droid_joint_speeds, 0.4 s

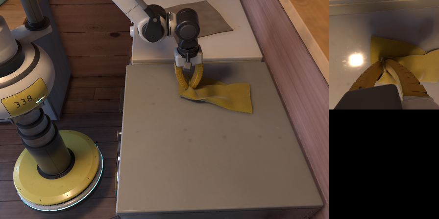R joints -43 55 142 1 84 -97, 501 442 872, 7 8 -99, 65 76 10, 5. Torso joints 194. Camera 920 -152 1599, -43 47 -77, 73 68 1

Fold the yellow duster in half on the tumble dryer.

[-0.12, -0.15, -0.02, -0.05, 0.00, 0.50, 0.94, 0.000]
